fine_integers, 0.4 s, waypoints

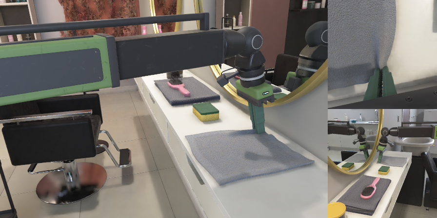R 836 175 17, 21 1 -98, -3 100 0, 5. Camera 429 -452 358, 19 91 -36, 97 -22 -5
83582,17452,1735,-467,29309,42,490

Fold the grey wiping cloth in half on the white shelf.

83658,17086,1729,-438,29311,25,424
